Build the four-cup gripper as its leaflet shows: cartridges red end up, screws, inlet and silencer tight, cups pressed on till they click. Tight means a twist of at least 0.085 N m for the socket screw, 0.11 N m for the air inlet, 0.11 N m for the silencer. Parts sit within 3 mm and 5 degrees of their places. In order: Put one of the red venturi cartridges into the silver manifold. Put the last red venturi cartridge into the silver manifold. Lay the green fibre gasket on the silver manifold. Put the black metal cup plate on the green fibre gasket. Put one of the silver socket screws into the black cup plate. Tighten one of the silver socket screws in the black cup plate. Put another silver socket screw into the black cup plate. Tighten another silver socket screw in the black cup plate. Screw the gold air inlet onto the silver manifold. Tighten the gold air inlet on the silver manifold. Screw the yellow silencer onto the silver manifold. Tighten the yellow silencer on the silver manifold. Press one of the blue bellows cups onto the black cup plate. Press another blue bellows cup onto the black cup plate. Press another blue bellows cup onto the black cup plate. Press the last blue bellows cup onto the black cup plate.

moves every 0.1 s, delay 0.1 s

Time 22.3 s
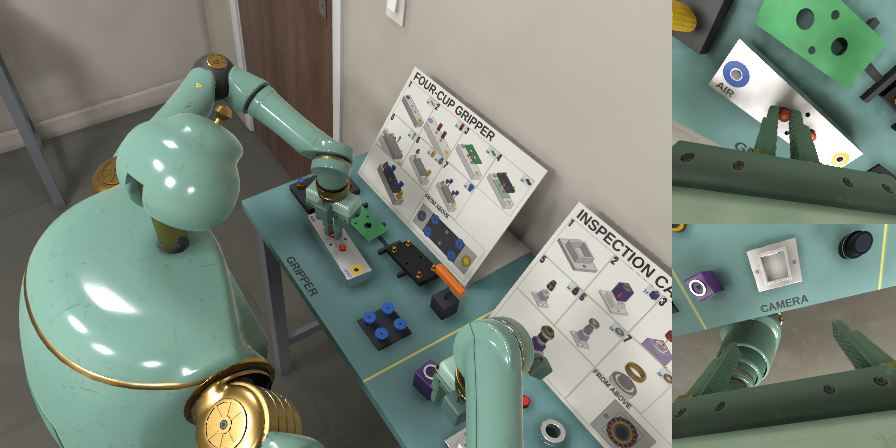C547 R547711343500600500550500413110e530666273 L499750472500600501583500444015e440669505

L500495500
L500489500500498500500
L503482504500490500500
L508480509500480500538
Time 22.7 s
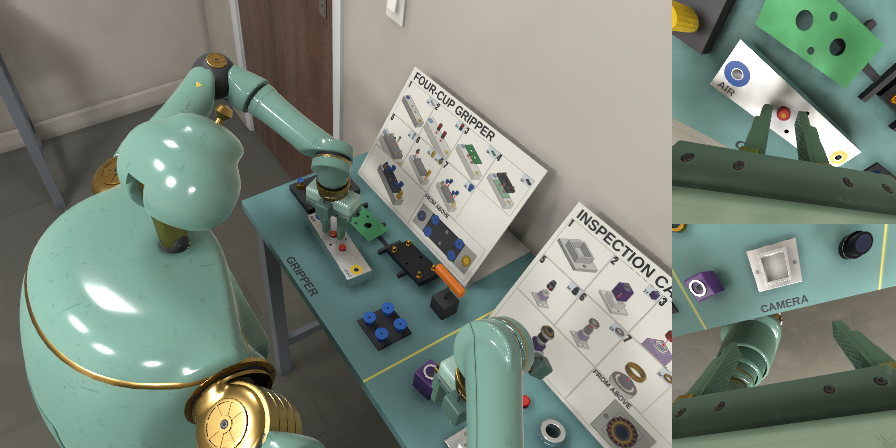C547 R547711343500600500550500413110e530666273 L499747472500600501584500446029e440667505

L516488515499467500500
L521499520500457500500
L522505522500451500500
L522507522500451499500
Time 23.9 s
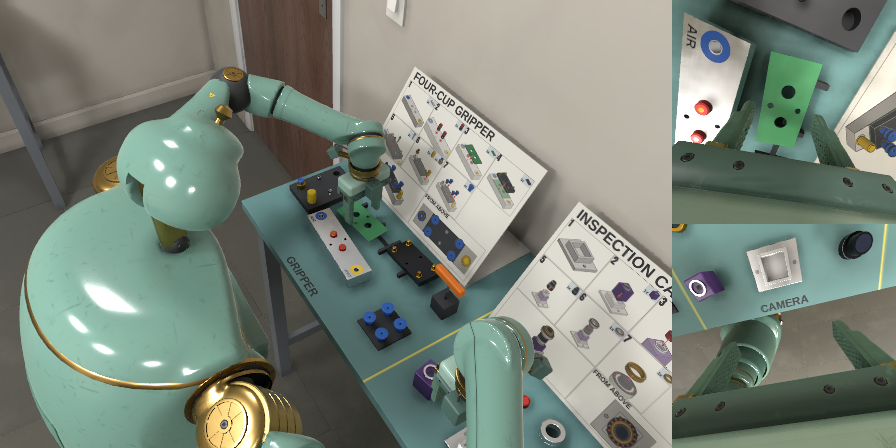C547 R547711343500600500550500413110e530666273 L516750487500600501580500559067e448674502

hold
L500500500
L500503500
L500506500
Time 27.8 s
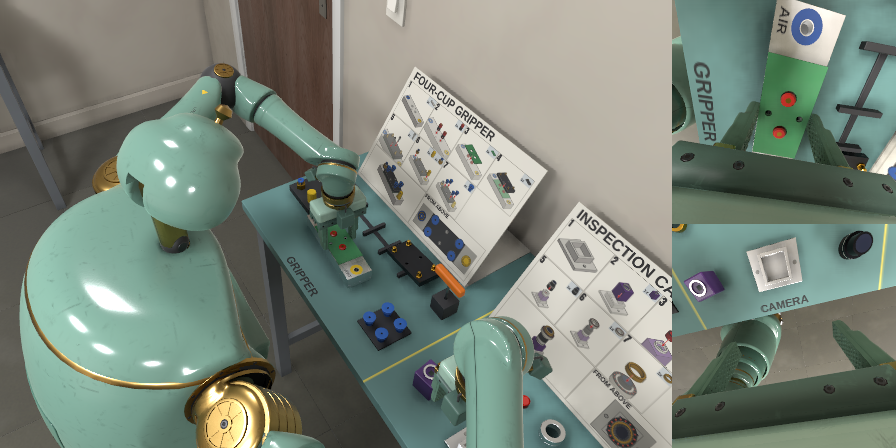C547 R547711343500600500550500413110e530666273 L502750467500600500590500544058e443674504

L499500500500501500510
L499500500500501500509
hold
hold
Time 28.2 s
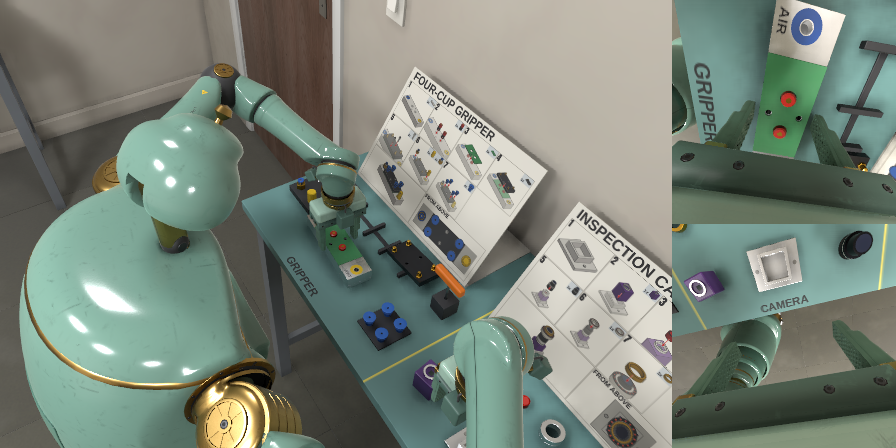C547 R547711343500600500550500413110e530666273 L501750467500600500590500543067e443674504

L500498500
L500494500
L500488499
L503479498
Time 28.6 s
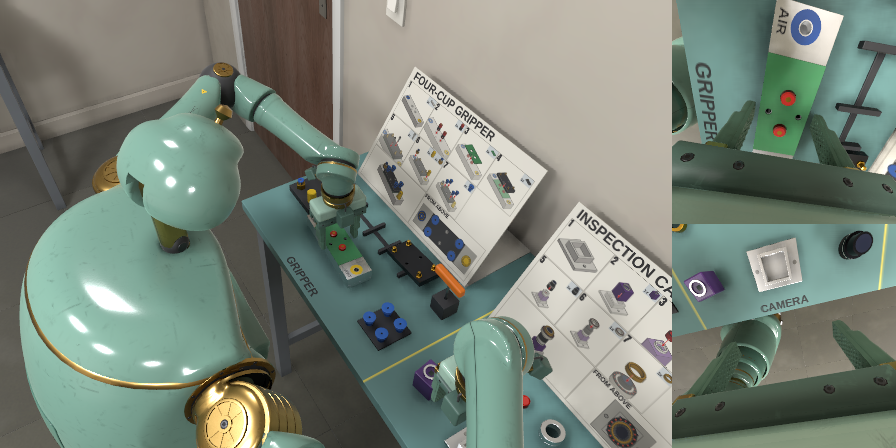C547 R547711343500600500550500413110e530666273 L501748467500600500590500543067e443673504

L509473498500499500500
L524480494e521487490
L539492490500498500500
L547501487499498499500
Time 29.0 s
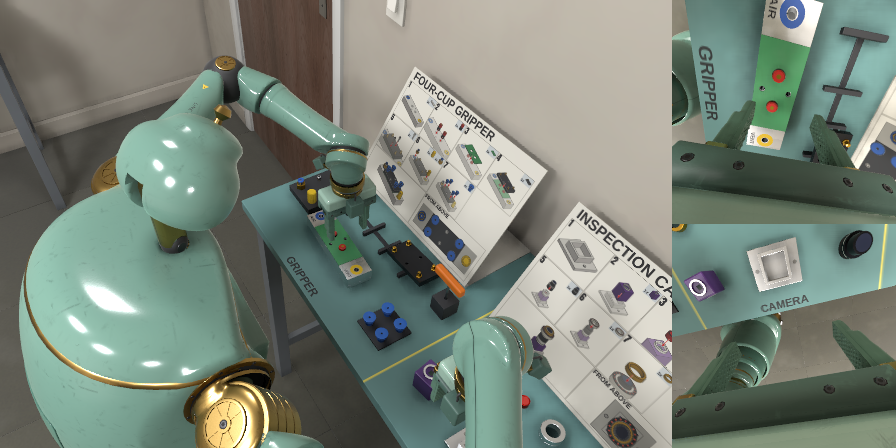C547 R547711343500600500550500413110e530666273 L511741464500600500589500545067e451668500

L549503486497498498500
L548503486494498496500
L547503487493498495500
L543506488493498495500
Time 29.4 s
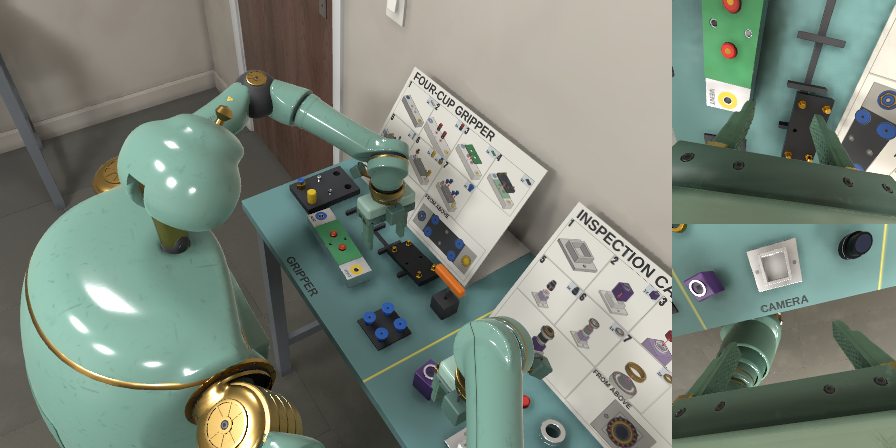C547 R547710343500600500550500413110e530666273 L531742459504600493588500547067e465672491

L536508490495499496500
L523509494
L510510497
L502507500500499499500
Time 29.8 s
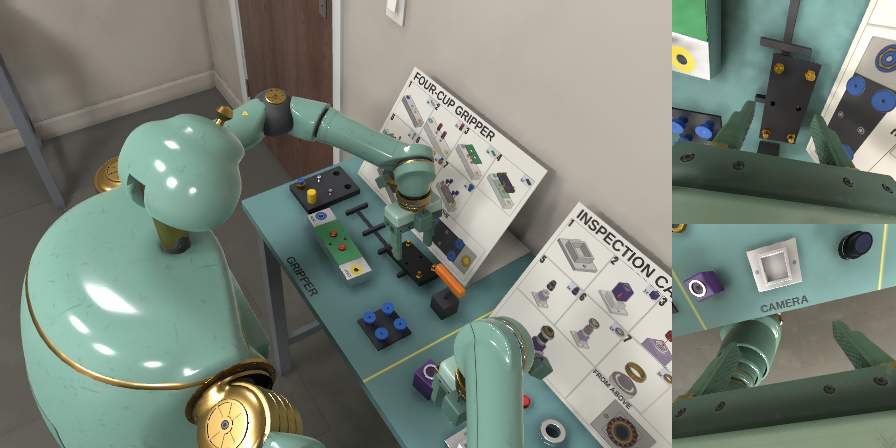C547 R548711343500600500550500413110e530666273 L542746455506599489588500548067e471677485

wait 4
L500499500
hold
L499499500
L499499500
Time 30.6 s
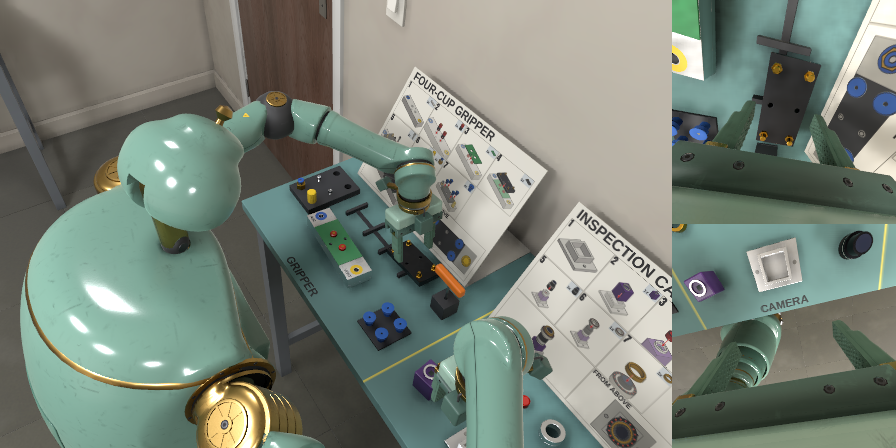C547 R548711343500600500550500413110e530666273 L542746456507599488587499549067e471677486

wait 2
L500503499
L501507498
L501510498499500501500
L501510498
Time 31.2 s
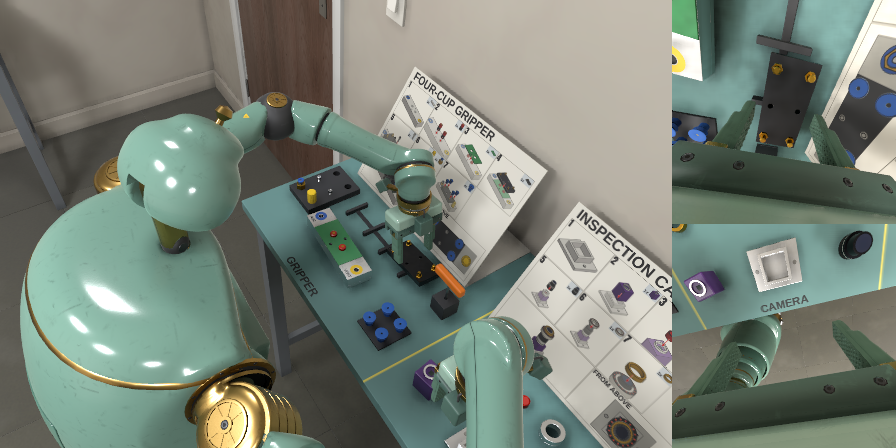C547 R547711343500600500550500413110e530666273 L542748455507599488587500549067e472679485

L501512498500500500500
L500513498
L500509499
hold
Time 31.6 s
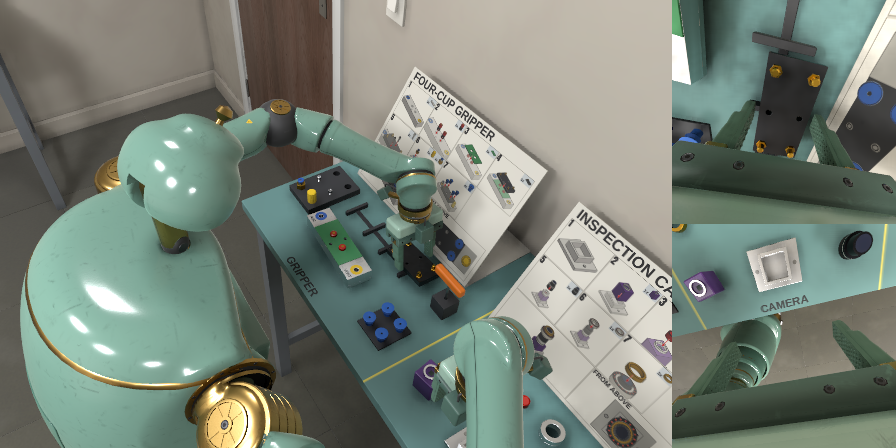C547 R547711343500600500550500413110e530666273 L543753454506599488587500549067e472682484

hold
L499499500500500500460
L499499500500500500460
L500499500500500500460
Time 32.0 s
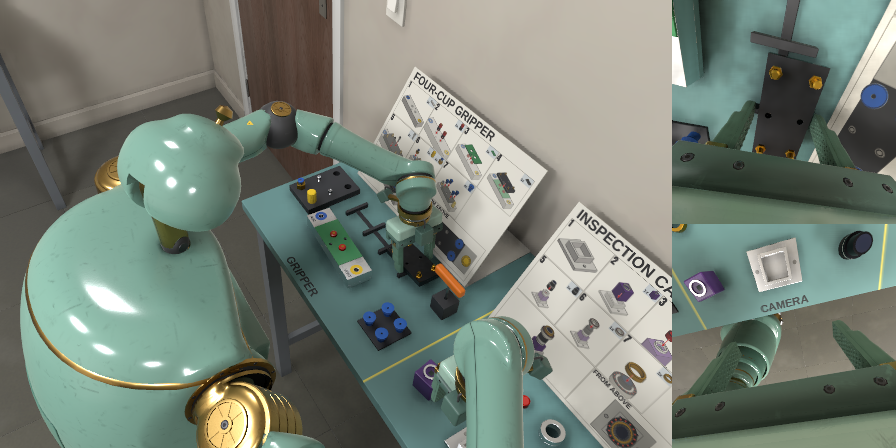C547 R547711343500600500550500413110e530666273 L543754454507599488587500549058e472682484

L500499500500500500490
L500498500500500500490
L499494500501500500490
L499488500502500501500
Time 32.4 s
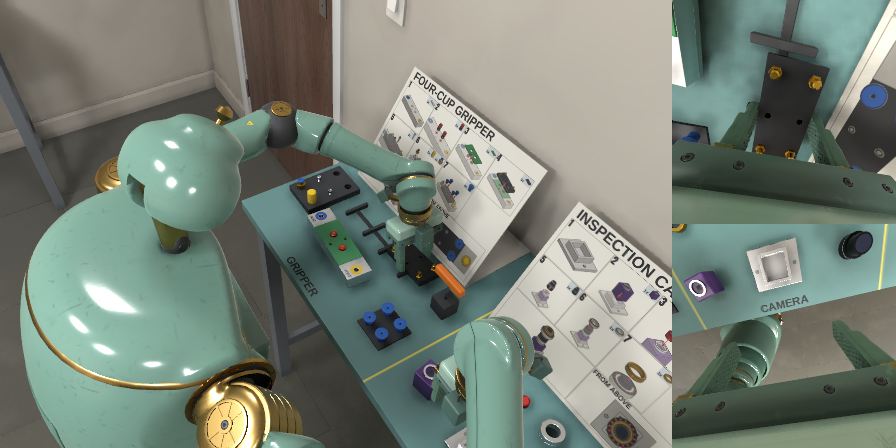C547 R548711343500600500550500413110e530666273 L543754455506599488587500549058e472681484

R499499499 L497477501504500502500
L493468502505501503500
L478473505506501503500
L462485510506502503500
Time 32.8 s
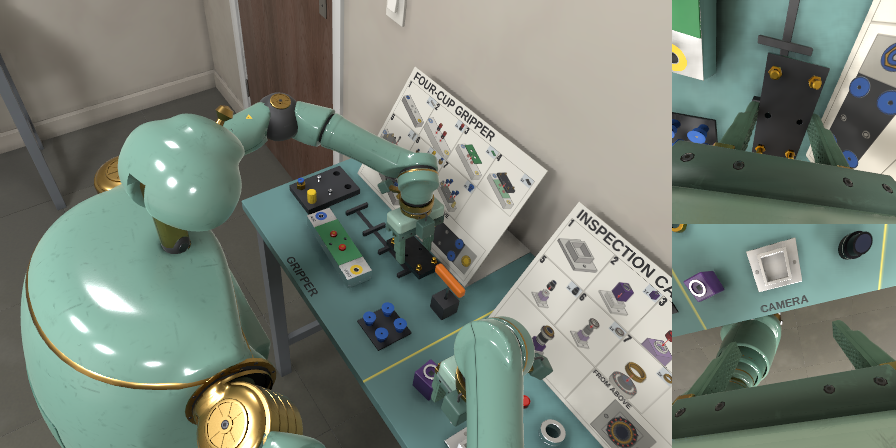C547 R548710343500600500550500413110e530666273 L541744455504600494588500548058e471673485

L452495513504502503500
L450498513503502502500
L450500512
L451500511500502501500
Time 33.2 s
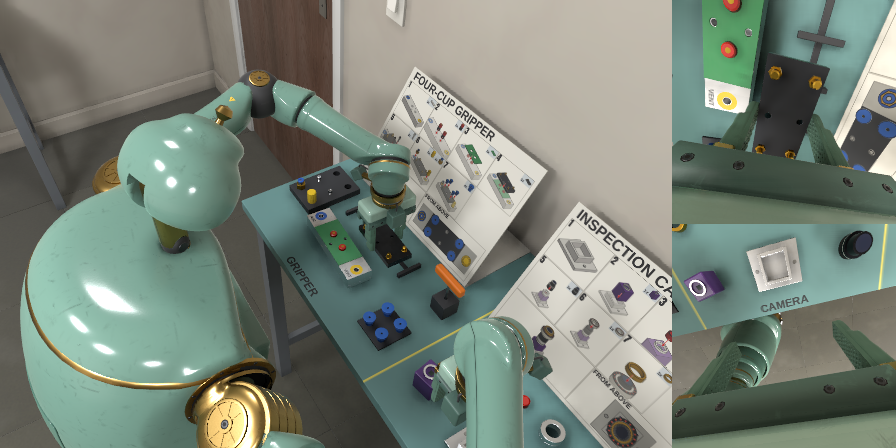C547 R547711343500600500550500413110e530667273 L521742461501600501589499546058e457669496

L455501510500502501500
L462502508500502501500
L475504505
L487506503
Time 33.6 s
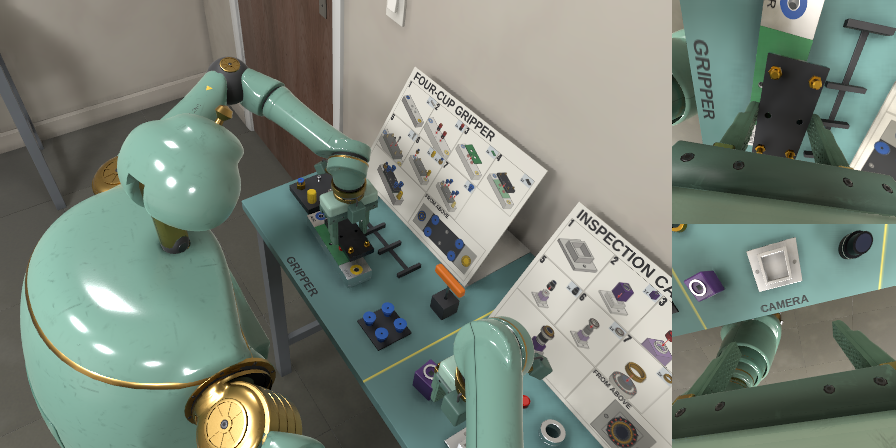C547 R547710343500600500550500413110e530667273 L504743465501600500590499544058e445669503

L495505501
hold
hold
hold
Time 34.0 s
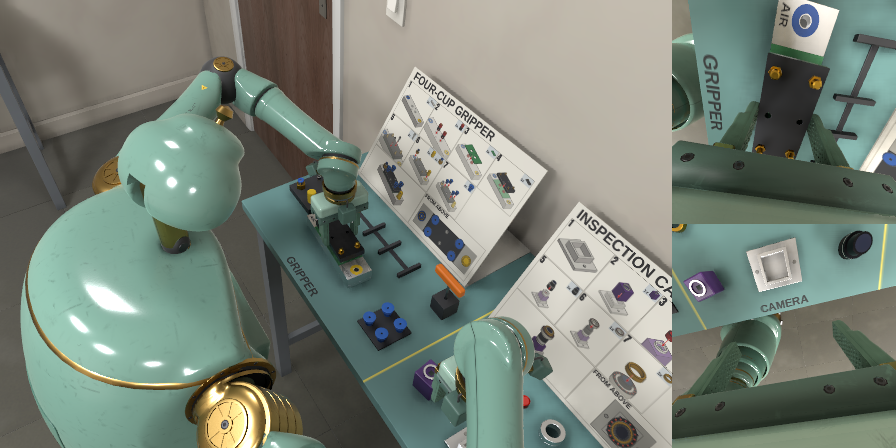C547 R547710343500600500550500413110e530667273 L502745465500600500590500544058e444670504

L498500503
L496502506
hold
L498501501
L500505500
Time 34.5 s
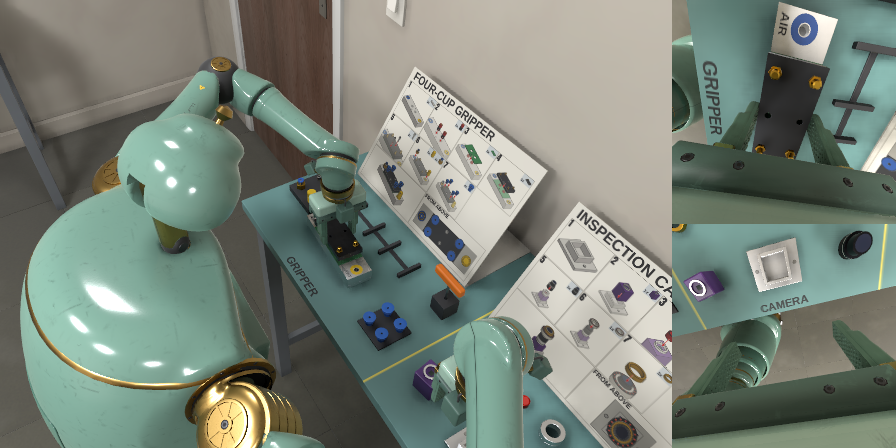C547 R547710343500600500550500413110e530667273 L501746467500600500590500544058e443670504

L500509500
L499507500
L499502499
hold
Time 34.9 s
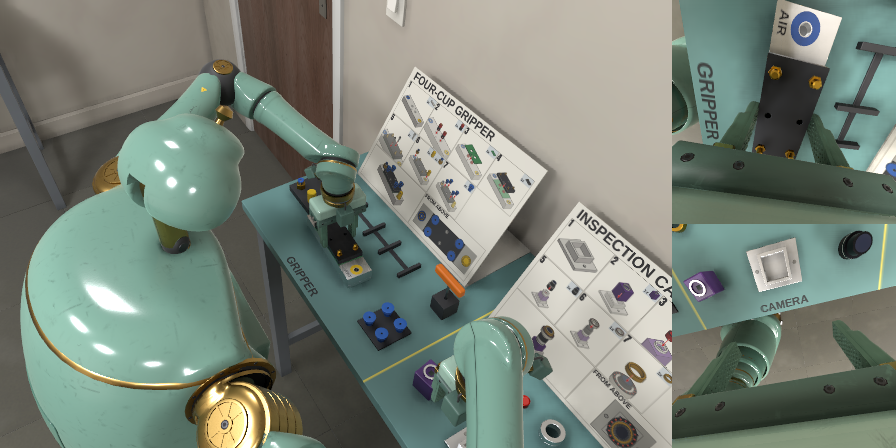C547 R547710343500600500550500413110e530667273 L501749467500600500590500544058e443672504

hold
L500500500500500500510
L500500500500500500508
hold
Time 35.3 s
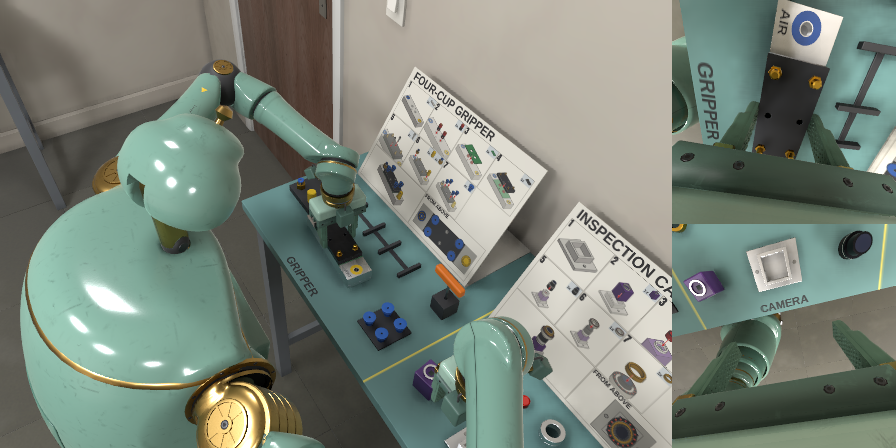C547 R547710343500600500550500413110e530667273 L501749467500600500590500544068e443672504

hold
L499499500
L499494500
L499488501500499500500
L499479506500497500500
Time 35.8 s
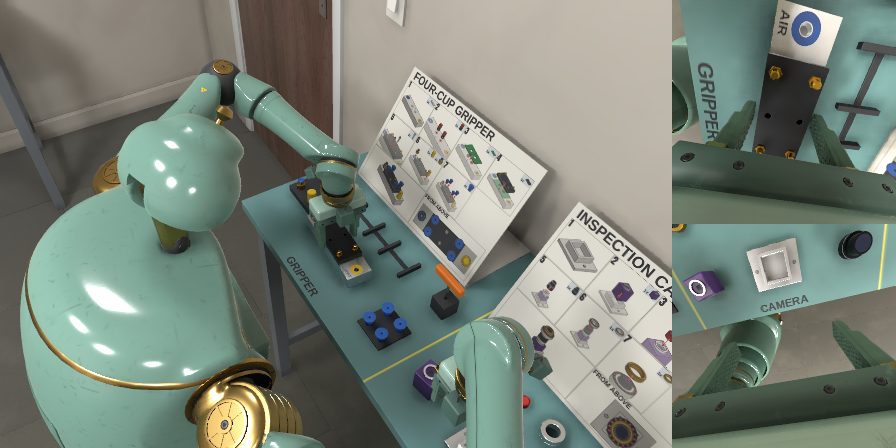C547 R547710343500600500550500413110e530667273 L501747467500600500590500544066e443671504

L498474514500494500460
L496479529500488500460
L494490542500483500473
L494497550500480500500
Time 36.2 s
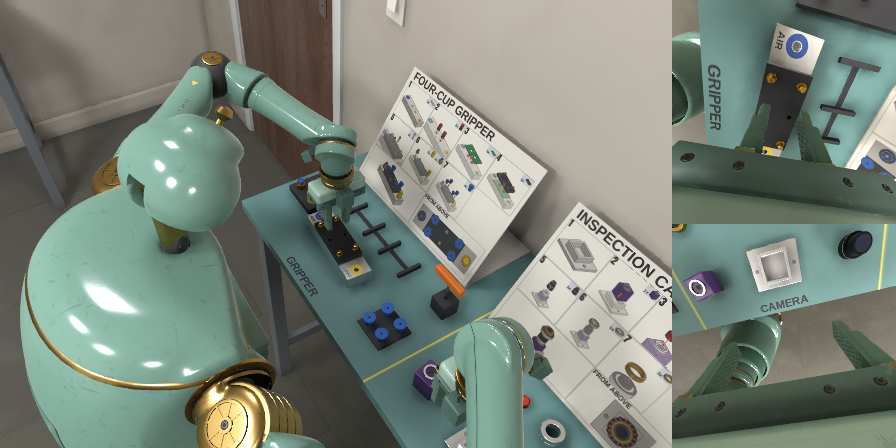C547 R547710343500600500550500413110e530667273 L500739476500600500584500555026e435667506

L494500551500479500500
L493500550500479500500
L493501548500480500500
L494507540501483500500
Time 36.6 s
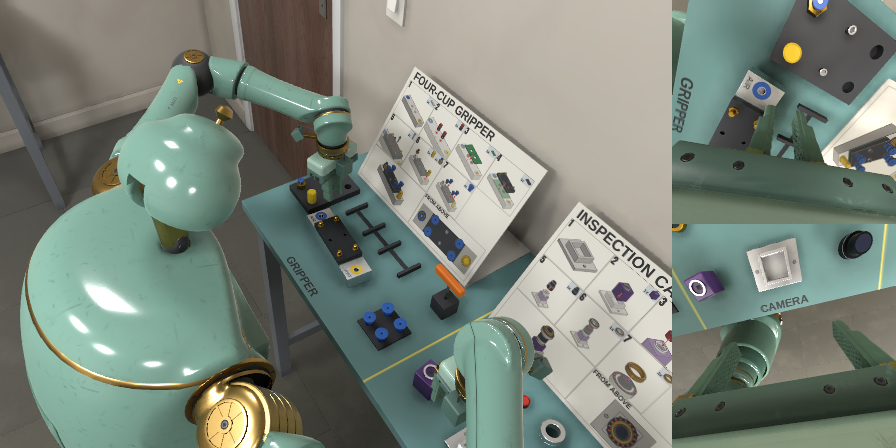C547 R547710343500600500550500413110e530667273 L498739497500600500563500577022e427669508

L496514531501487500500
L498515517501493500500
L499512506
L500506501
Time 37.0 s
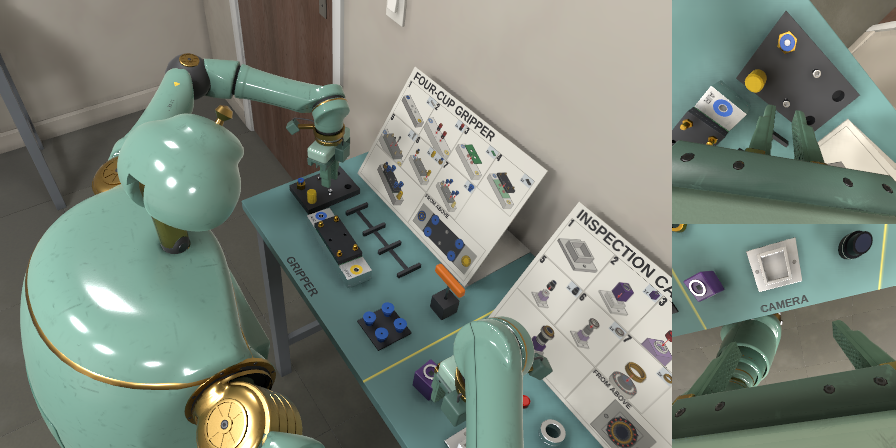C547 R547710343500600500550500413110e530667273 L497744508500600500550500586022e426672509

hold
hold
hold
L500503499
L500507500
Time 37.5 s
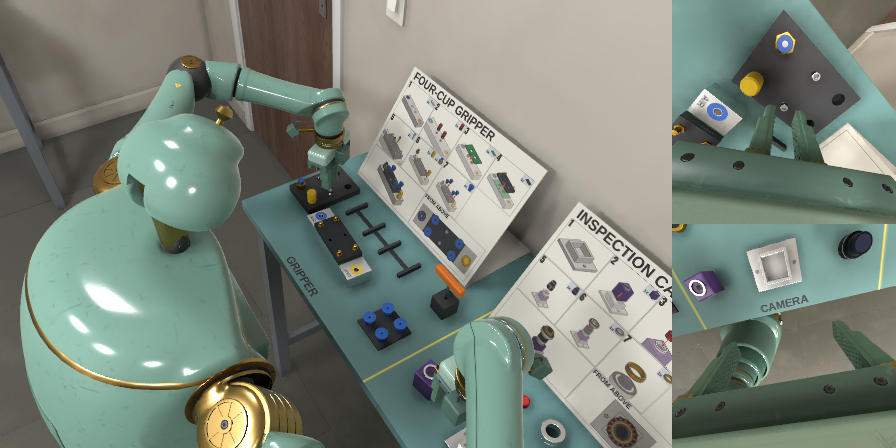C547 R547710343500600500550500413110e530667273 L497745508500600500551500586022e427672509

L500509500
L501508500
L500510500
L500511500
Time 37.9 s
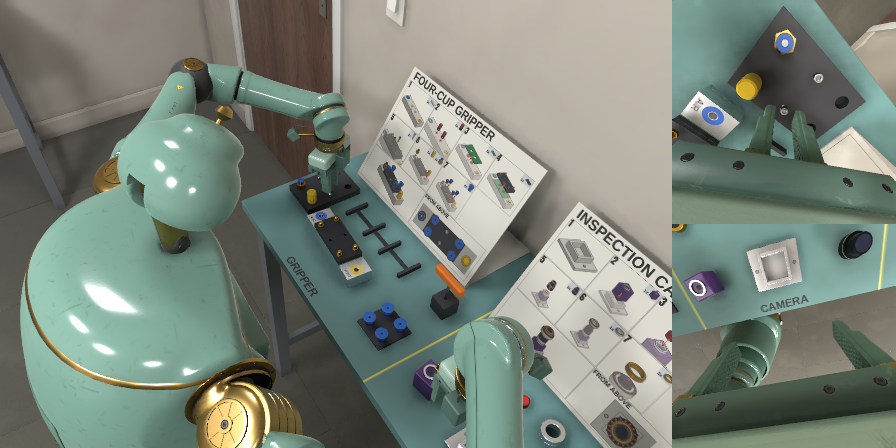C547 R547710343500600500550500413110e530667273 L497749508500600500551500586022e428674509

L500508500
L500503500500500500479
hold
L499499499
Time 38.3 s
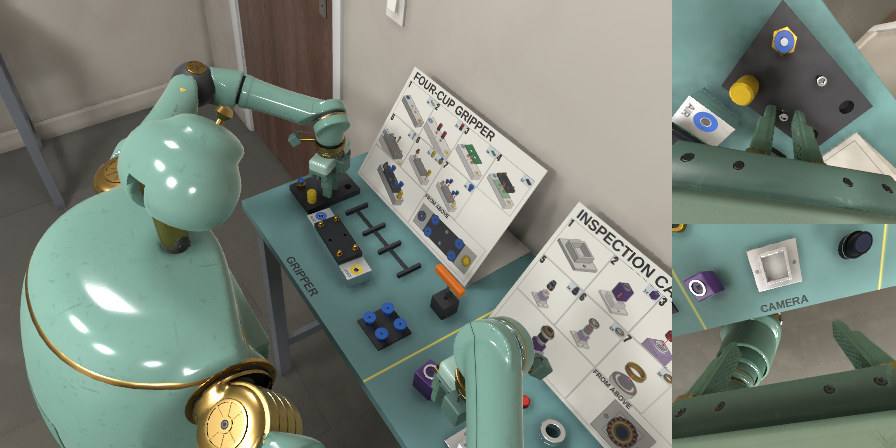C547 R547710343500600500550500413110e530667273 L497752508500600500551500586009e428675509

hold
L499498500
L500493500
L500485500500499500500
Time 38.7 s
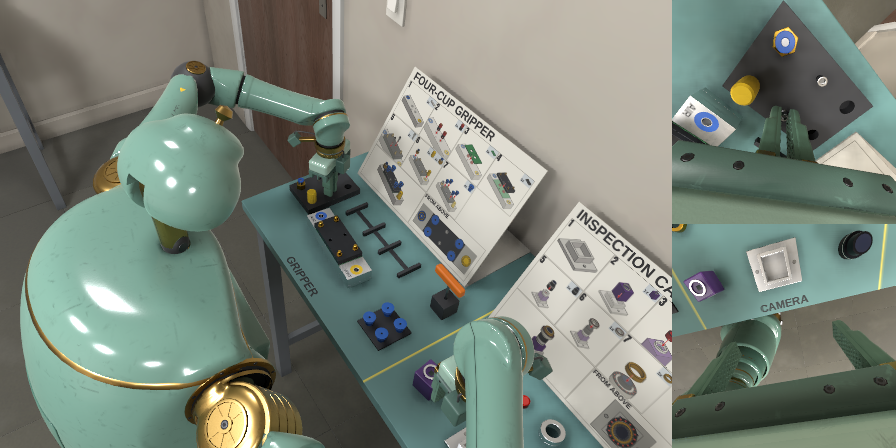C547 R547710343500600500550500413110e530667273 L497752508500600500551500586009e428675509

L500472498500495500500
L500462495500489500500
L499469487500472500500
L499482479499455500500e500492499
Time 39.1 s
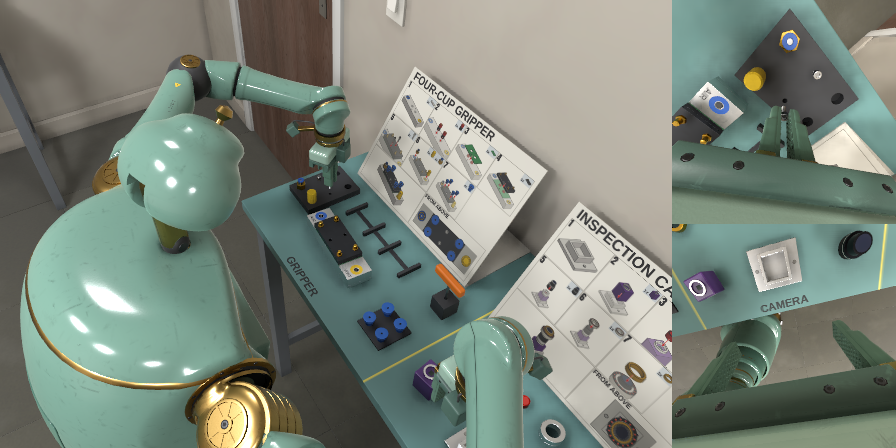C547 R547710343500600500550500413110e530666273 L497739507500600501540499592009e426670509

L500492476499446500500e501499500
L501497476500444500500e503503500
L500500475500444500500
L501498475499443500500
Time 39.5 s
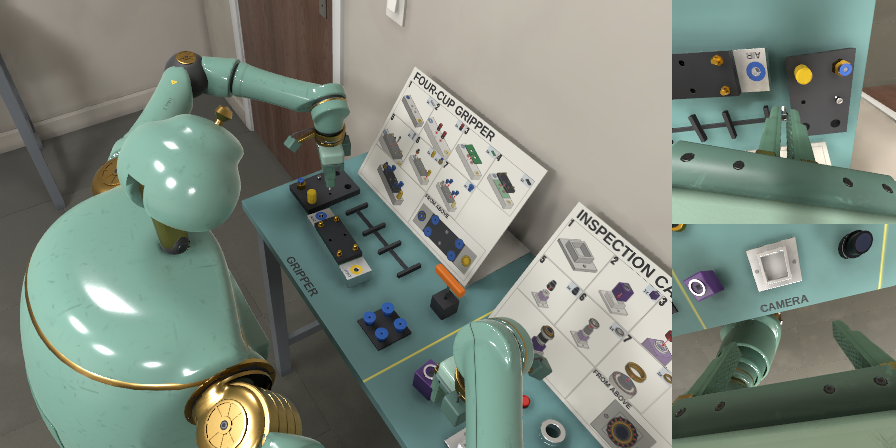C547 R548710343500600500550500413110e530667273 L497737497500600501464499593009e427671509

L499499475499443500500
L500499476500444500500
L500499475500444500500
L500499475499443500500
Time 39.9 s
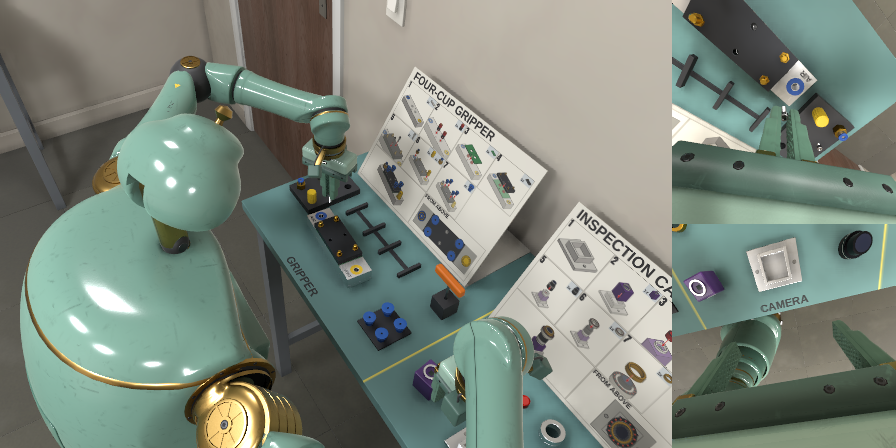C547 R547710343500600500550500413110e530667273 L497736487500600501407500538009e429674508

L500499475499443500500
L500499475500444500500e509507498
L500499476500443500500e509507498
L500499475500443500500e510509498
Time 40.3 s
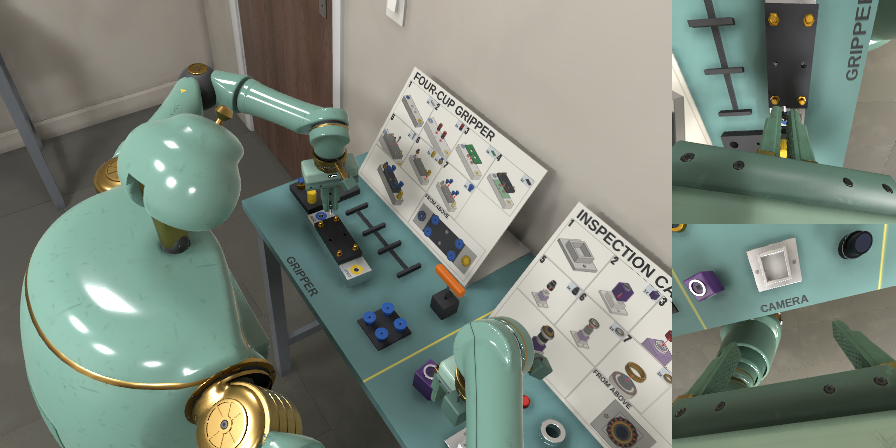C547 R547710343500600500550500413110e530666273 L497736476500600501409500458009e433677508

L499500475499444500500
L500501477499447500500
L500504483499461500500
L500507490500477500500
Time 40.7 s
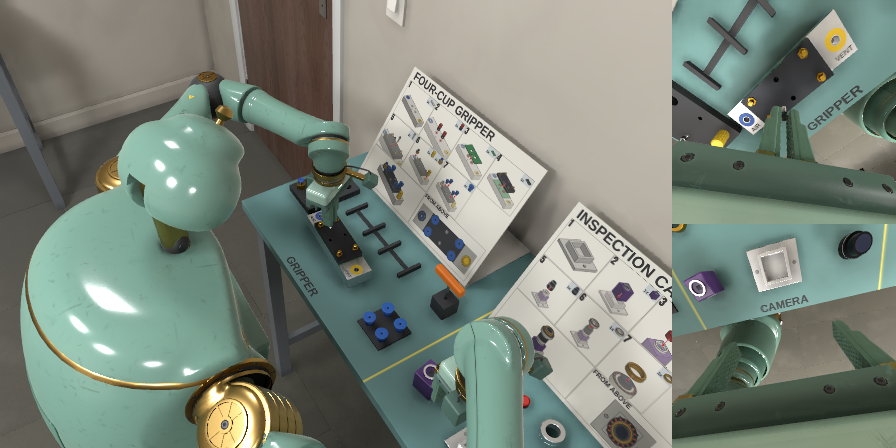C547 R547710343500600500550500413110e530666273 L497736466500600500466500406009e437683506

L500506496500490500500
hold
hold
L499499500
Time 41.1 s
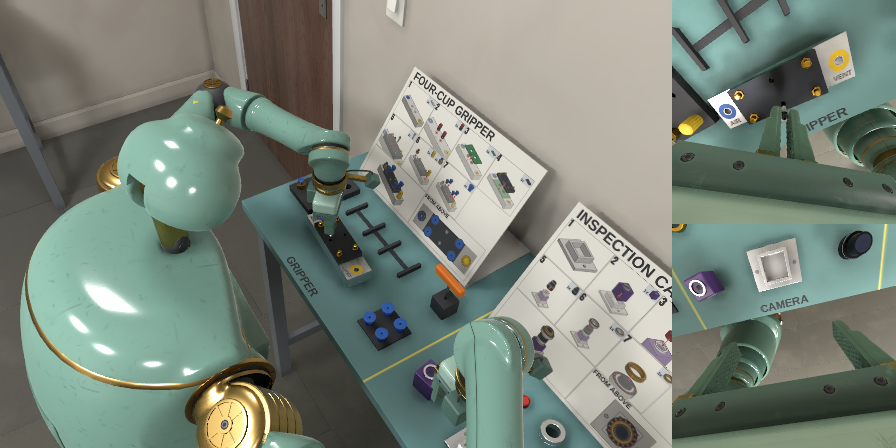C547 R547710343500600500550500413110e530666273 L497738465500600500479500402009e438684506

L499500500
L499504500
L499508500
L499511500
L499513500500499499500
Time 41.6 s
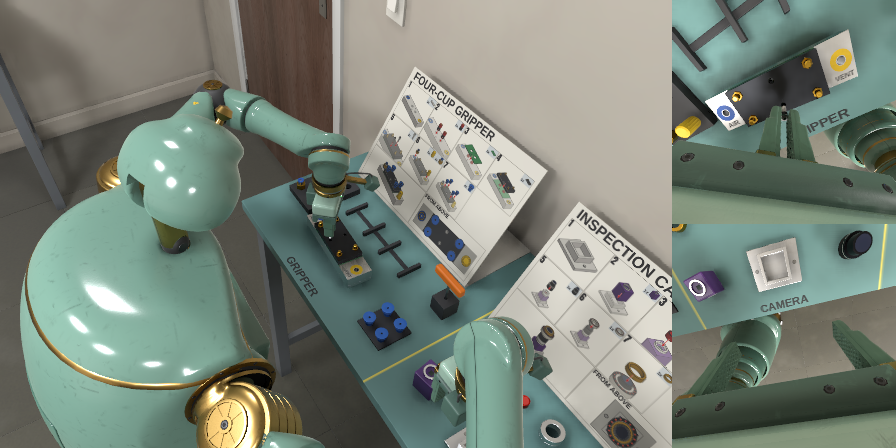C547 R547710343500600500550500413110e530666273 L497741465500600500478500402009e438686506

L499514500
L499513500e499511498
L499508500e500508498
Le500503499
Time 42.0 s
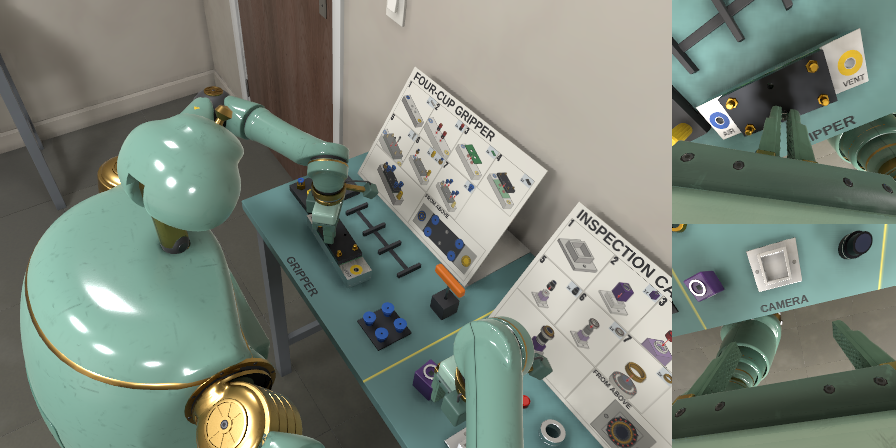C547 R547710343500600500550500413110e530666273 L497746465501600500479500402009e437689505

hold
hold
L499501500500524501500
L499501500501547501500
L499500500501557500500
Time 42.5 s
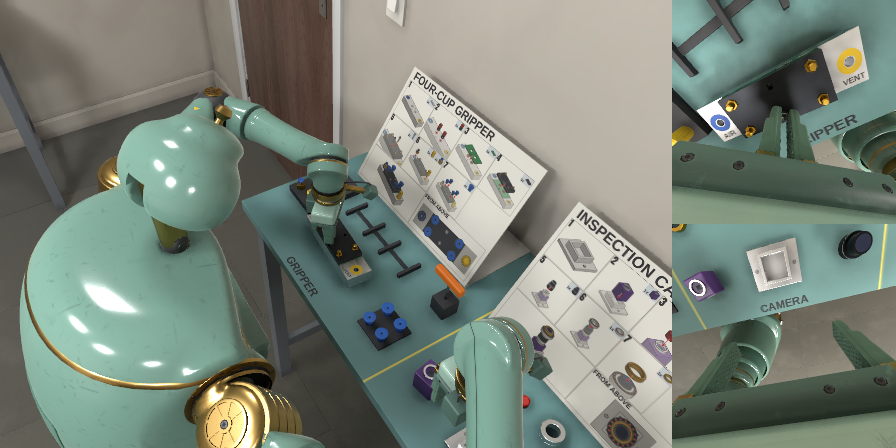C547 R547710343500600500550500413110e530666273 L497746465500600500458500409009e437687506

L500500500500558500500
L500500500500558501500
L500500500501558500500
L499500500501558500500
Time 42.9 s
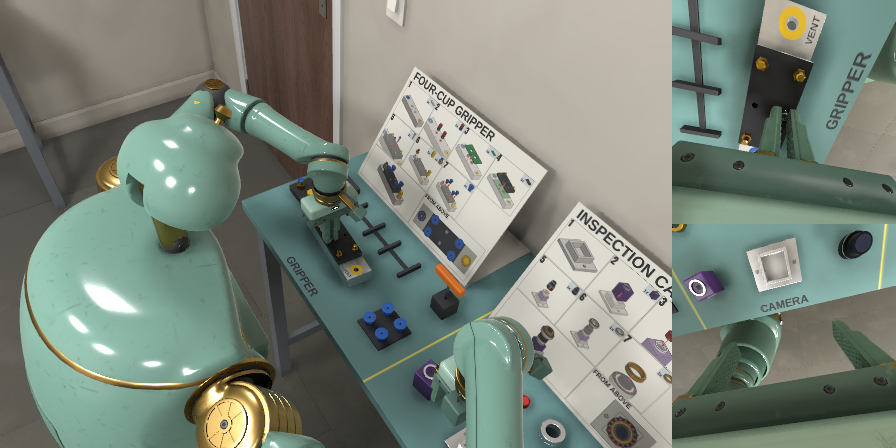C547 R547710343500600500550500413110e530666273 L497746465500600500405500470009e438683506

L499500499500558500500
L499500499500557500500e502486500
L499500499500558501500
L499500499501558501500
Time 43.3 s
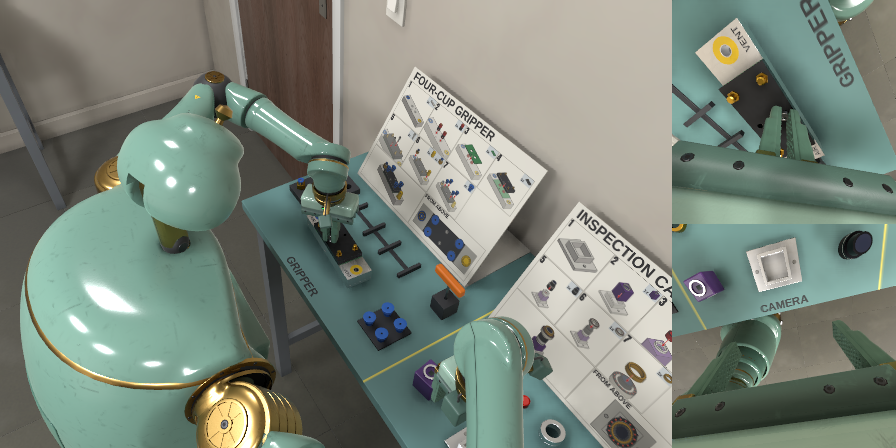C547 R547710343500600500550500413110e530666273 L497746465501600500414501551009e439677506

L499500499501557500500
L499500499500558500500
L499500499500558501500
L499500499500558501500
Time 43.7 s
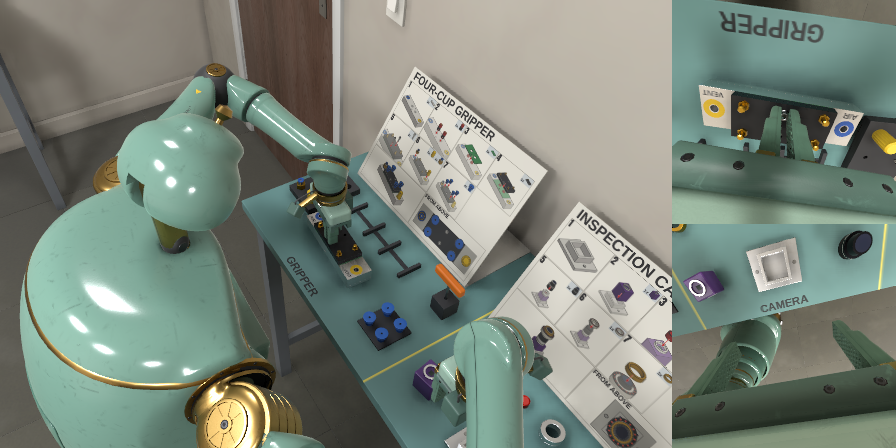C547 R547710343500600500550500413110e530666273 L498746465501600500481500598009e440673505

L499500500500557500500
L499500500501558500500
L499500500501557500500e503488498
L499500500501558500500
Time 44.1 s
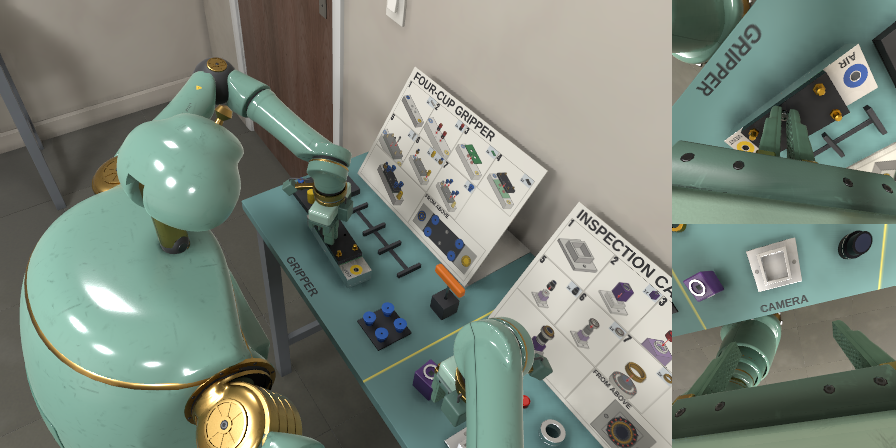C547 R547710343500600500550500413110e530666273 L497746465500600500560499580009e441669505

L499500500500558500500
L499500500501558501500
L499500500501558501500
L499500500501557500500
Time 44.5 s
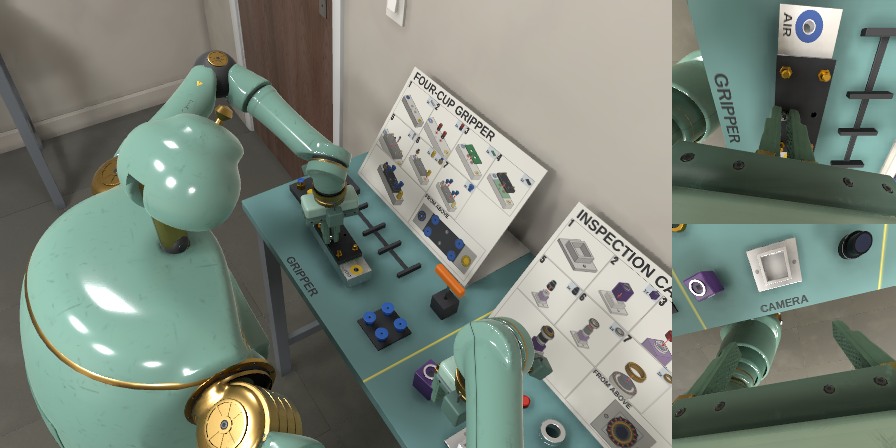C547 R547710343500600500550500413110e530666273 L497746465500600500600500508009e442665504

L499500500500558500500
L499500500500558501500e504487496
L500500500501557501500
L500500500501557500500
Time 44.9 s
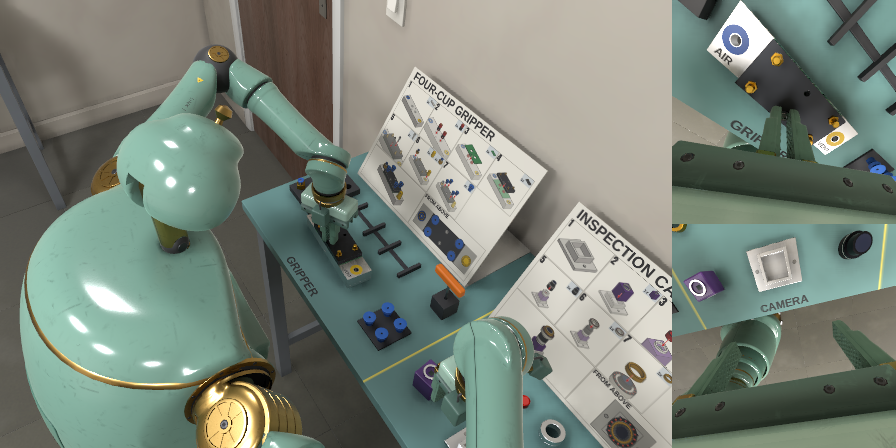C547 R547710343500600500550500413110e530666273 L497746465500600500573500431009e443660502

L500500500501557500500
L500500500500558500500
L500500500500554500500
L500500500501534500500
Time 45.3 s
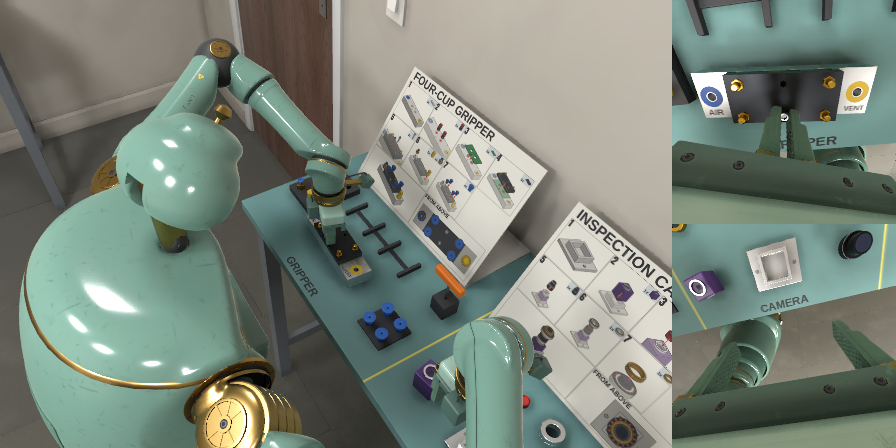C547 R547710343500600500550500413110e530666273 L497746465500600500499500400009e444658502

L500500500501513500500
hold
L500500500500500500500
hold
hold
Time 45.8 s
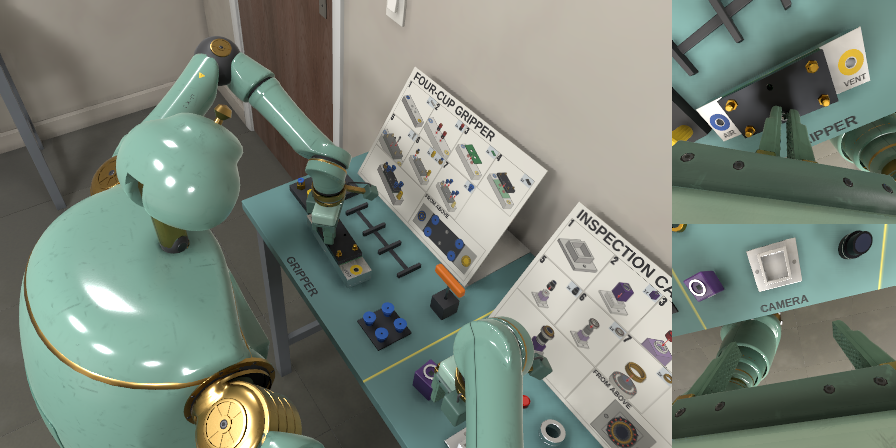C547 R547710343500600500550500413110e530666273 L497746465500600500478500402009e444657501

L500500499500500500510
hold
hold
L500499500
